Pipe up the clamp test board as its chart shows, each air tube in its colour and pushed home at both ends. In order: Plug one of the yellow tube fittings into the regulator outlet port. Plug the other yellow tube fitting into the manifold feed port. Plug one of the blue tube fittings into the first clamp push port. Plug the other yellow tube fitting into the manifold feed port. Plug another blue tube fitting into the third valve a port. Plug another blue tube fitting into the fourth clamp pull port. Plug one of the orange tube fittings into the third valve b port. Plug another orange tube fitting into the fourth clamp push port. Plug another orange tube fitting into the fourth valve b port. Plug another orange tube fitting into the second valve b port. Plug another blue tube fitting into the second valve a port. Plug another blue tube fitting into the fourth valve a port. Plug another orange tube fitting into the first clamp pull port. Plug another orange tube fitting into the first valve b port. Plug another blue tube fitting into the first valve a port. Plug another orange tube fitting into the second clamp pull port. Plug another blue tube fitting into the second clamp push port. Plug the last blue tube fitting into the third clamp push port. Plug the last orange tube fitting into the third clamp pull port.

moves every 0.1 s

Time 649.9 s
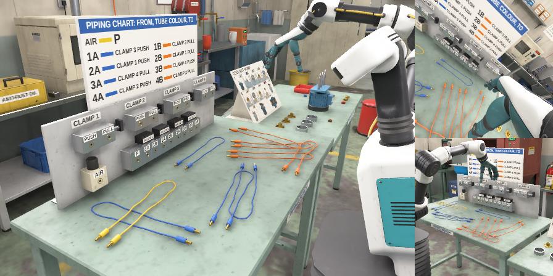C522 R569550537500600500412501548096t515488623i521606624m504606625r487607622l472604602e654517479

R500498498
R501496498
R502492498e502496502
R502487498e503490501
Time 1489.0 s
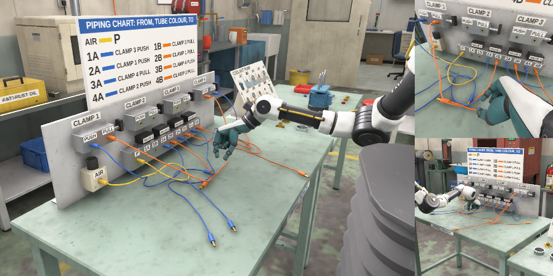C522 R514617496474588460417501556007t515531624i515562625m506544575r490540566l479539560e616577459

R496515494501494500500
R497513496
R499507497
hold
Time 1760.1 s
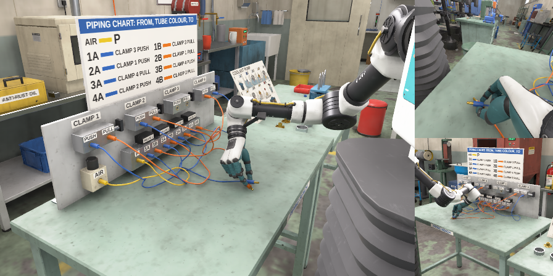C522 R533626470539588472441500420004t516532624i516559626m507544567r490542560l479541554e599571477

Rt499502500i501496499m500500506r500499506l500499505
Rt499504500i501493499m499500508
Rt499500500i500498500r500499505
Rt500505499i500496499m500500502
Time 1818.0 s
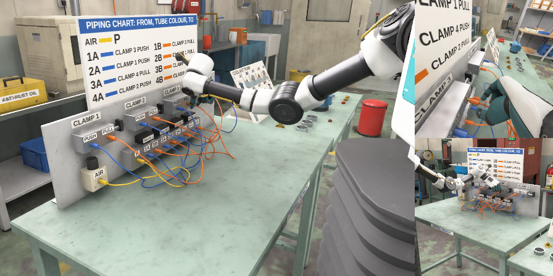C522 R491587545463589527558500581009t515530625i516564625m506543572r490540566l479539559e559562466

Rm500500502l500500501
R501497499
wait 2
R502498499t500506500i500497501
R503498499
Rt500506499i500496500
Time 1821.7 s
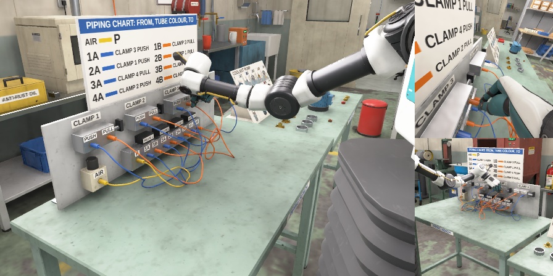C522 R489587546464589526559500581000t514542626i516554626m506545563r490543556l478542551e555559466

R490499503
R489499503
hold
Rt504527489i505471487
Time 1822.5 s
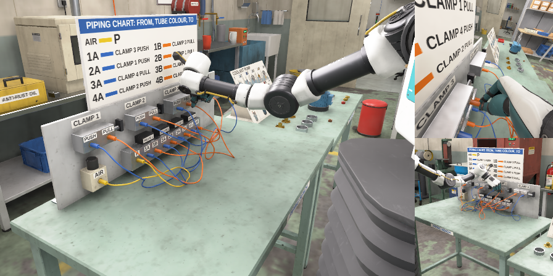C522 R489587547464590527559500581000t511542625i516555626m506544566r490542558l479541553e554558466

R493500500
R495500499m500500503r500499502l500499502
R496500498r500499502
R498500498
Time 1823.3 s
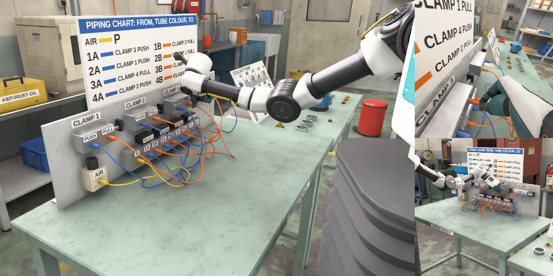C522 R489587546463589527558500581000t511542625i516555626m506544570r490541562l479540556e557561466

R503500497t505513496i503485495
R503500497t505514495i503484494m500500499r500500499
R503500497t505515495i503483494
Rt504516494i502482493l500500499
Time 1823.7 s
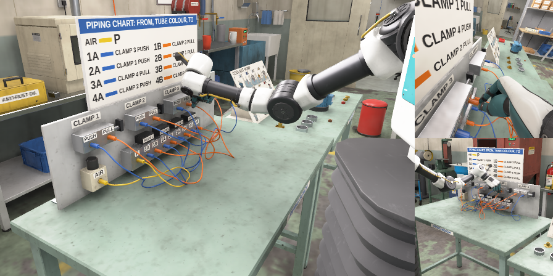C522 R490587546463589527558500581000t513542625i519554627m506544569r490541561l479540556e558562466

Rt504517494i502480492m500500499r500501499
Rt503519494i501479492m500500498
Rr500501499l500501499
Rt505511496i502487495m500500501r500500501l500500501
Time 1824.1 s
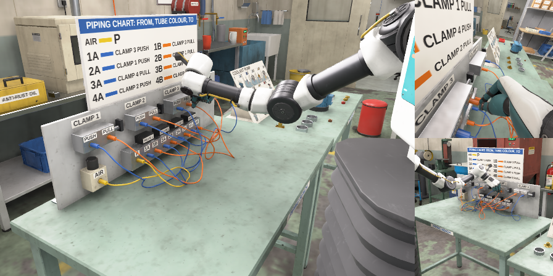C522 R490587546462589527558500581000t511543625i516554626m506544568r490542560l478540555e558562466

Rt504495499i500505500m500499503r500500502l501499502
Rt504487500i499511499m500499504l501499504
Rt504484499i499513499m500500505r500500502l500499504
Rt502486499i499512499m500500502r500500502l500500502
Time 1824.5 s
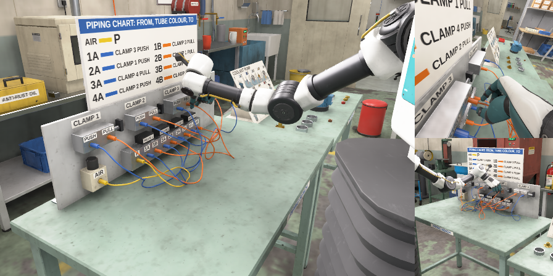C522 R490588545463589527558500581009t515530625i515565625m506543573r490541563l479539559e559562466

Rt500493500i499505500m500500502l500500501
Rt500498500i500501500m500500501r500500502
Ri500499500r500499501
R501497499t500501500r500499501
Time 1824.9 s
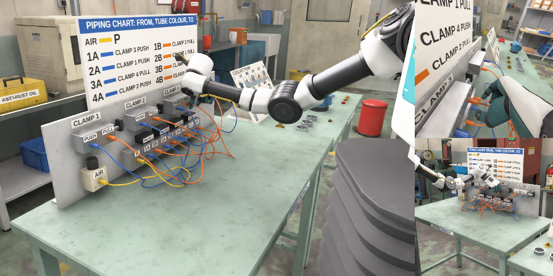C522 R490588546463589527558500581014t515526624i515568625m506543574r490541565l479539559e559562466

R502496498i500499500r500499501
R503493497
R506490496
R510486494
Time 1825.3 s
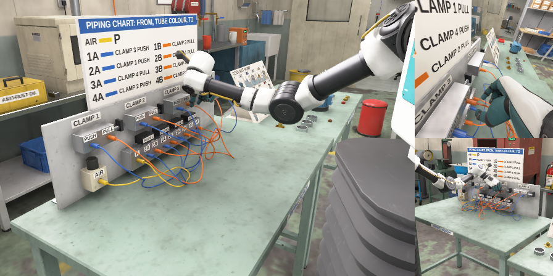C522 R492585545463589527558500581014t515527624i515567625m506543574r490540566l479539559e560562467

R515484491
R520483487
R522484486
R515489490
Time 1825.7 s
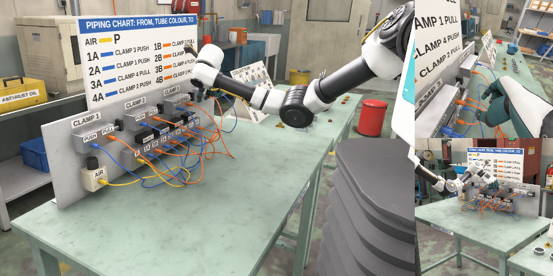C522 R498580541462589527558500581014t515527624i515567625m506543574r490540566l479539559e568566470

R507495495
R501498498
hold
hold
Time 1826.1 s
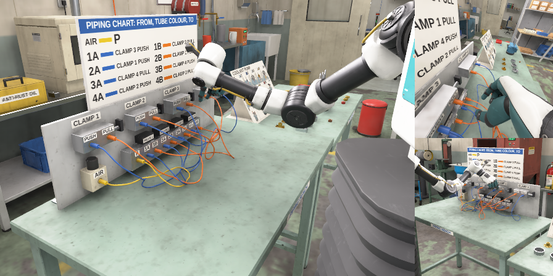C522 R499579540463589527558500581014t515527624i515567625m506543574r490540566l479539559e569567470

hold
R507494494t500494500i500506500
R513491488t500482500i500518500
R516488480500498500500t500471500i500529500
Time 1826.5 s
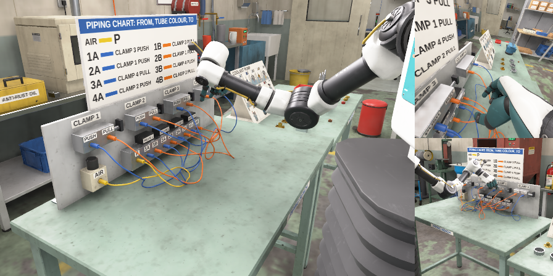C522 R503577537463589527558500581030t515516625i515579626m506543574r490540566l479539559e572567471

R515487474500495500500t500469499i500529499
R511488469500491500500
R507490466500488500500t500488498i500510498
R503491466499486500500
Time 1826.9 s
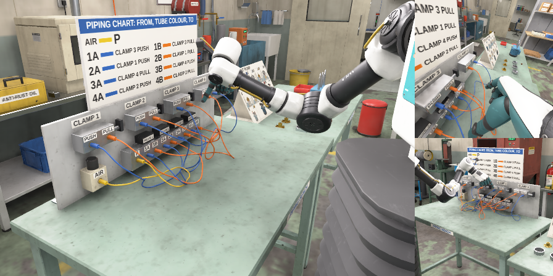C522 R506573526460589523549500587069t515490624i515603624m506543574r490540566l479539559e580571472

R501492467499485500500
R499493469500485500500
R499494469500484500500
R498495470499484500500
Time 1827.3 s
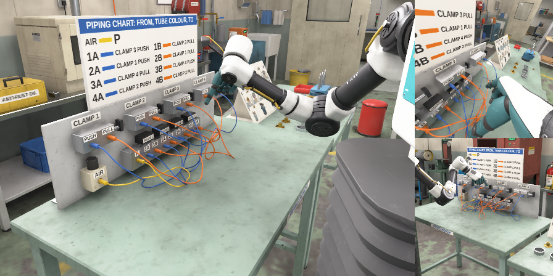C522 R506571513456589513529500596072t515488623i515606624m506543574r490540566l479539559e586574472

R497495471499484500500
R496495472500484500500
R495495472500485500500
R495496471500485500500
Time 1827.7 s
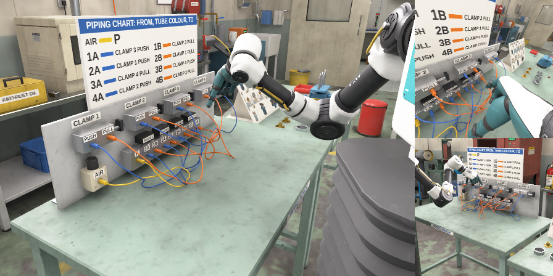C522 R504570500454589502505500600072t515488623i515606624m506543574r490540566l479539559e589576470

R494496469499484500500
R494497468499485500500
R493498467500486500500
R492497469500487501500
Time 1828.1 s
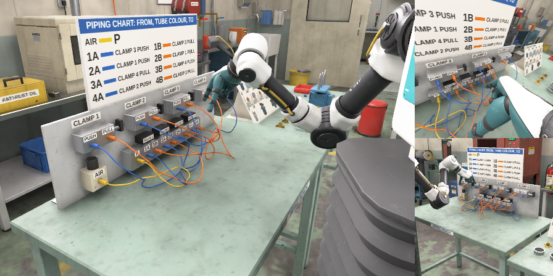C522 R502569487455589492484501599072t515488623i515606624m506543574r490540566l479539559e588580464

R492496473500490500500
R494496478500493500500
R496498483500496500500
R499498490500498500500
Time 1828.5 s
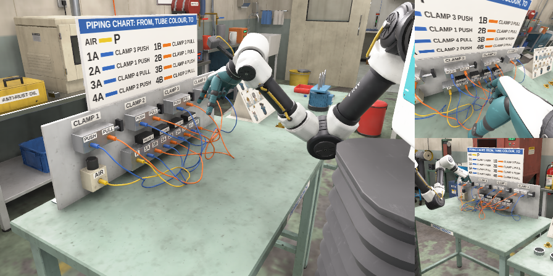C522 R500569479456589488475501597072t515488623i515606624m506543574r490540566l479539559e583584455

hold
hold
R500499499
hold
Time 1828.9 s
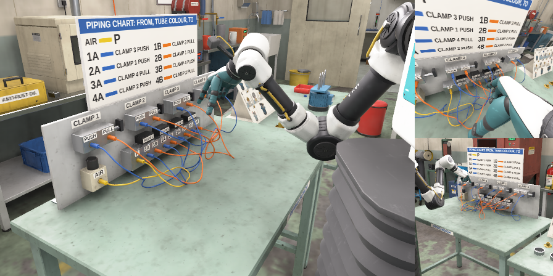C522 R500569478456589487474501597072t515488623i515606624m506543574r490540566l479539559e583584454

hold
hold
hold
hold
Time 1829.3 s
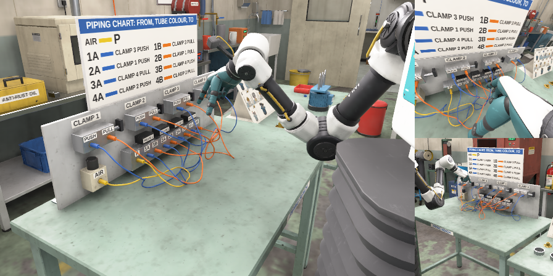C522 R500569478456589487475501597072t515488623i515606624m506543574r490540566l479539559e582584454

hold
hold
hold
hold
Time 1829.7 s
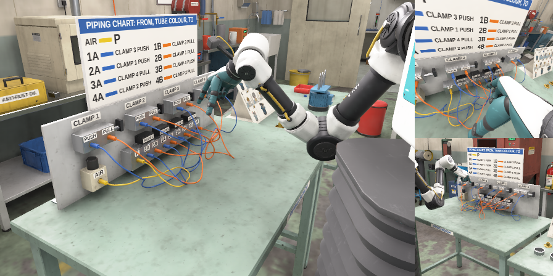C522 R500569478456589487475501597072t515488623i515606624m506543574r490540566l479539559e582584454

done
